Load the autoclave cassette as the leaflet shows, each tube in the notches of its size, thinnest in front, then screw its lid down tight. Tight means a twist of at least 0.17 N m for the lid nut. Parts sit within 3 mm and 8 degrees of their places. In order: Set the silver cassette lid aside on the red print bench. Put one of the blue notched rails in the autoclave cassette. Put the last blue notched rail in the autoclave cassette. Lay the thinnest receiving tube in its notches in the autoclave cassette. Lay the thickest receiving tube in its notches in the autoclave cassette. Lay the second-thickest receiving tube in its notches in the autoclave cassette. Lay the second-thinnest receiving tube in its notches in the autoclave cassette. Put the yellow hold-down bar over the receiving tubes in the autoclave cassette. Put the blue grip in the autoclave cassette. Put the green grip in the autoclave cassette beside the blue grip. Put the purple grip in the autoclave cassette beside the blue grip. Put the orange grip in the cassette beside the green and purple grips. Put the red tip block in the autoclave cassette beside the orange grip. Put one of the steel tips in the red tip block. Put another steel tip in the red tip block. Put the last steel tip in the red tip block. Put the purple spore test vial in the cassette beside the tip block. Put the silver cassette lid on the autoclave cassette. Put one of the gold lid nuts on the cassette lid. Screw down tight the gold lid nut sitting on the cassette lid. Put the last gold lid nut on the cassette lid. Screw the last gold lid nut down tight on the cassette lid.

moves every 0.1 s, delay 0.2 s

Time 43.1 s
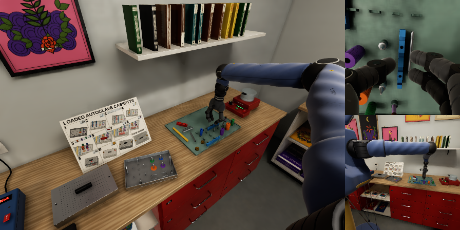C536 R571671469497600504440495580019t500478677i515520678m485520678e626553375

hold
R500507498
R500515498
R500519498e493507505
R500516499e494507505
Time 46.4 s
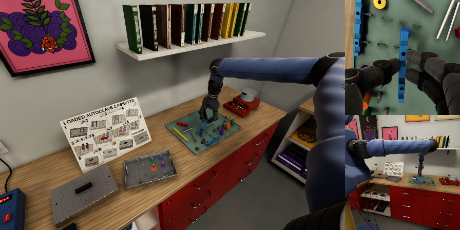C536 R555660455496600504428494569005t500486676i515513678m485514678e629547374

R450499458499483500500
R450498458499482500500
R451499459499482500500e480497512
R450500459499483501500e476497513
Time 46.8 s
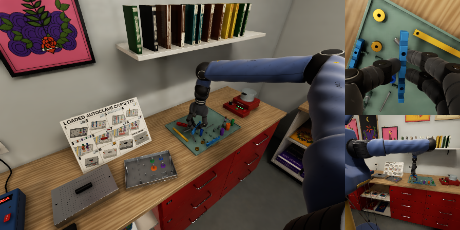C536 R534660437496600503413495549005t500486676i515513678m485514678e624546377

R449499461499483501500e474499514
R450499461499483500500e471499515
R450498460499483500500e463490516
R450498459499483500500e460483515
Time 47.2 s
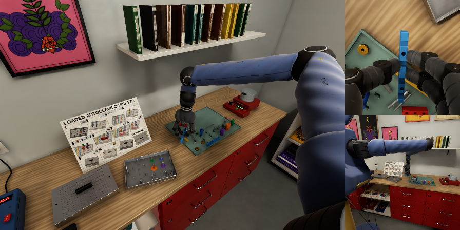C536 R514660421496600502403495526005t500486676i515513678m485514678e614545382

R450497458500482501500e461486513
R451498458500483501500e459496513
R451499458499483501500e458501513
R452504460499485500500e455503513
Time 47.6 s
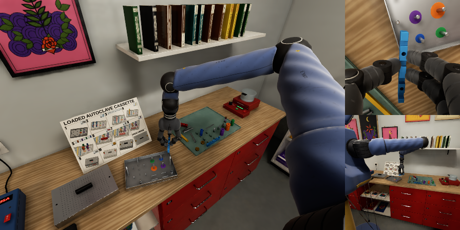C536 R493660404496600500400496501005t500486676i515513678m485514678e597539388

R455512461499487500500e453506511
R462516465500490501500
R469520470500493501500
R480522480500496501500
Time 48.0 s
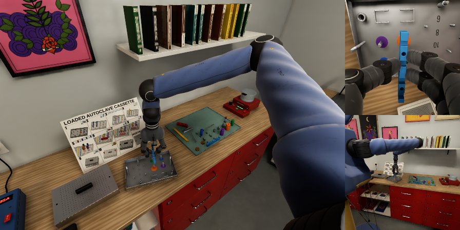C536 R474662388496600499402496479005t500486676i515513678m485514678e577539394

R488523488
R494518494
R497512497
R498505498500500500500
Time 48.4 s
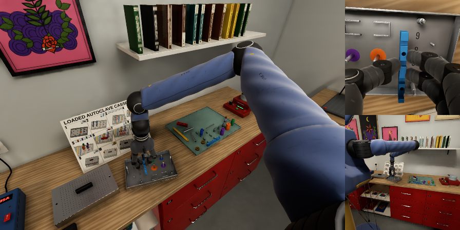C536 R464672379496600499404495472005t500486676i515513678m485514678e566545396

Rt500513495m500489496
R499498499
hold
hold
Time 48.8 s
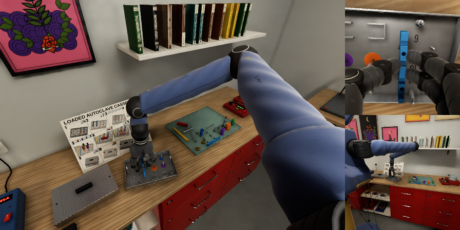C536 R463675378496600498404495472005t500486676i515513678m485514678e564547397

hold
R500499499
hold
R500499499
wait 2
R500499499
R501499499500500501500
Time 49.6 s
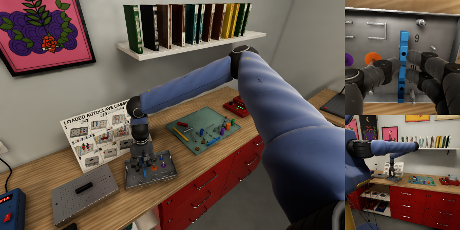C536 R464675378496600498404495472005t500486676i515513678m485514678e565548397

R502500499e508500500
R502500499500500501500
R501500499
R501502499
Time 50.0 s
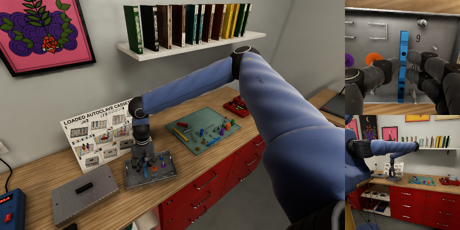C536 R464677379494600498404494472005t500486676i515513678m485514678e566549396

R500502499
R500502499
R499502499
R499502499
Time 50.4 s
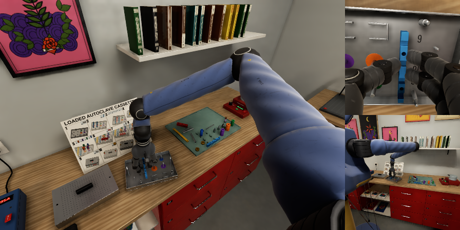C536 R465678379494600498404494472005t500486676i515513678m485514678e567549397

R499502498
R500503499
R499504499
R499504499
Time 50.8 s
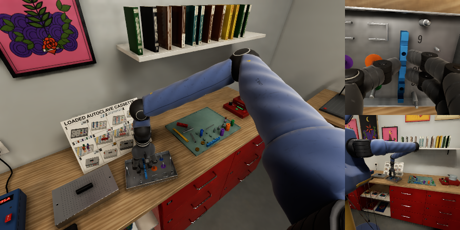C536 R464679379494600498404494472005t500486676i515513678m485514678e566550397

R499504499
R499505499
R500504499
R500503499
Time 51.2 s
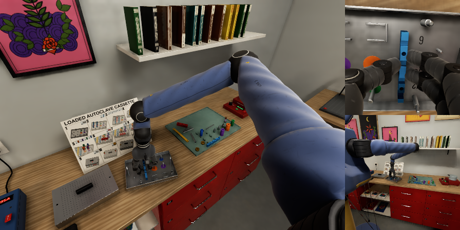C536 R464682379494600498404494472005t500486676i515513678m485514678e566552397

hold
hold
hold
Rt500506498i500494498m500494498
Rt500501500i500499500m500499500
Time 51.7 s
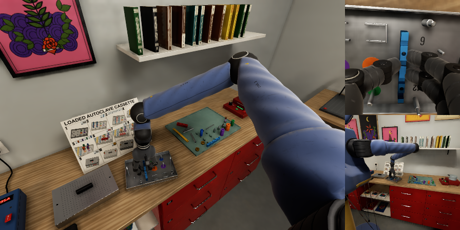C536 R465683379494600498404494472005t500486676i515513678m485514678e566553397

Rt500499500i500502500m500502500
Rt500498500i500503500m500503500
Rt500497500i500503500m500503500
hold
Rt500498500m500501500
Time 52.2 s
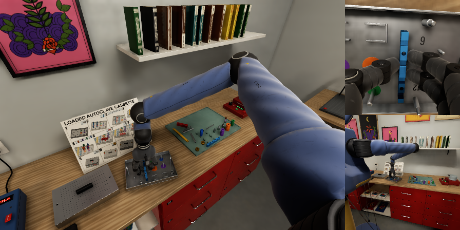C536 R465683379494600498404494472010t500484677i515516678m485516678e566553397

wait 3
R500493498t500499500
R499484498
R502472500e508482498
R508462504500501500500e516476496
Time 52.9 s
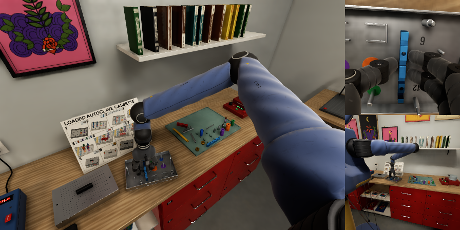C536 R465682379494600498404494472014t500481677i515517678m485518678e566553397

R521459510500505500500t500497500i500503500m500503500e531476493
R536464518500510500500e547482490
R549475525499515500500e557489486
R556486529499520499500
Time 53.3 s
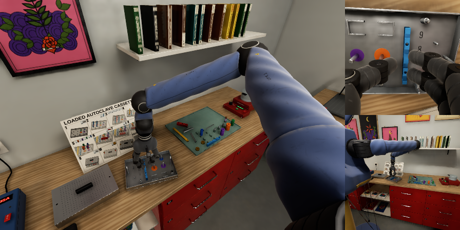C536 R469668381494600499404493474016t500480677i515518678m485518678e574542395

R558495530499522499500
R558498531500523499500e556506481
R559500531500523499500e553506479
R558498530500523499500e551505477
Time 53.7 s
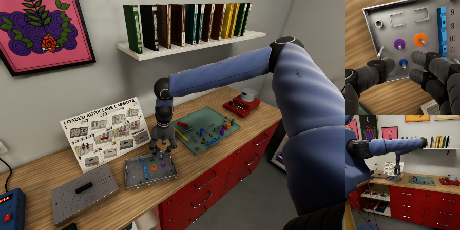C536 R490661393493600499400493501020t500478677i515520678m485520678e598540389

R558498530500523499500e548508476
R558497530501523499500e543507476
R559498529501523498500e541507476
R559497528500523499500e536506476
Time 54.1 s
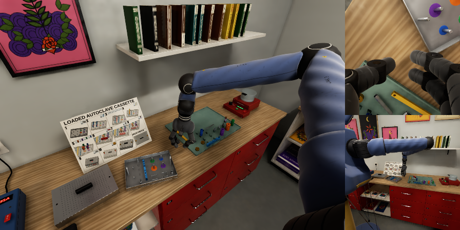C536 R515661407493600501406494534020t500478677i515520678m485520678e619543379

R558498529500523499500e533507477
R558501530501523499500e528508479
R554505528501520498500e522508483
R547509524500515499500e515508488
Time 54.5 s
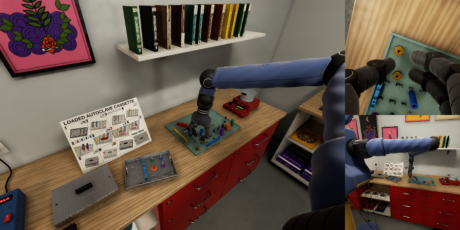C536 R540661419495600502423495563020t500478677i515520678m485520678e635545369

R538512519500510499500
R528515513501505499500
R517516507501502499500
R508513503
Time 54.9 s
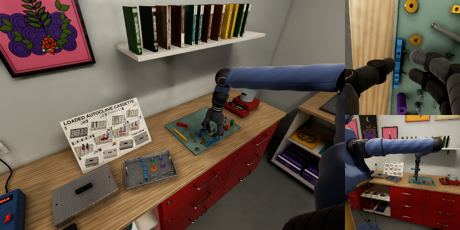C536 R560666430496600502439496579020t500478677i515520678m485520678e643549363

R502508500
R500503499
hold
hold
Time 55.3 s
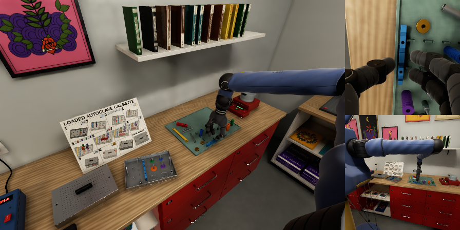C536 R565672433497600503441496581020t500478677i515520678m485520678e644551362

hold
hold
hold
R498498498
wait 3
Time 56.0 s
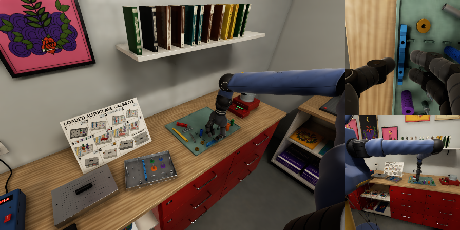C536 R565672433497600503441496580020t500478677i515520678m485520678e644551362

R500507500
R501516501
R501521501
R501518501
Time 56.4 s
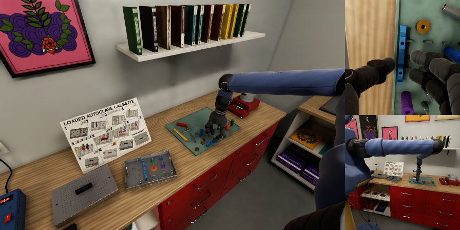C536 R565673433497600503441496580020t500478677i515520678m485520678e644552362

R501513499
R500508498
Re499499501
hold
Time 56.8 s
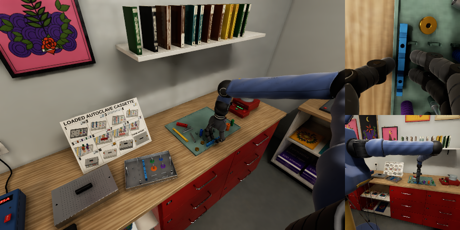C536 R565681434497600503441496580020t500478677i515520678m485520678e642554363

hold
Rt500505500i500495500m500496500
Rt500506500i500494500m500495500
Rt500506500i500494500m500495500
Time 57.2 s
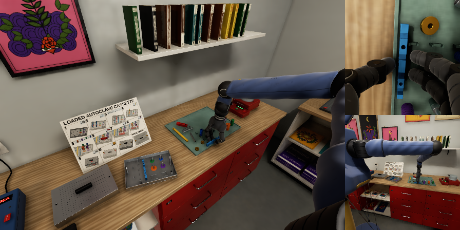C536 R566682434497600503441495580020t500478677i515520678m485520678e642553364

Rt500506500i500494500m500495500
Rt500507499i500494500m500495500
R499499499t500502499i500499499m500495500
Rt500505498i500496498m500498499
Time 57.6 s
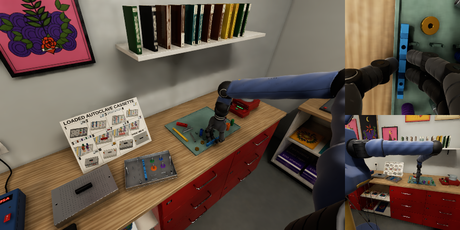C536 R566682433497600503441496580009t500483678i515514679m485515678e642553364

Rt500511496i500492497m500494497
Rt500516493i500489495m500491495
Rt500517492i500488495m500489495
hold
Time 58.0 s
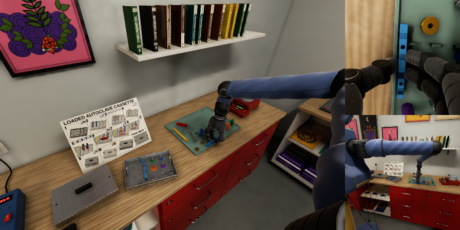C536 R566682434497600503441496580006t500484677i515513678m485513678e642553364

R499498499t500516493
R500492499
R500484498
R498471496
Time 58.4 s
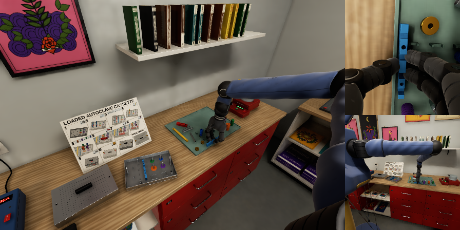C536 R565682434497600503441496580004t500486677i515513678m485513678e642553364

R493462494500499500500
R481459490500497500500
R467464484500494500500e491486507
R455473479500489499500
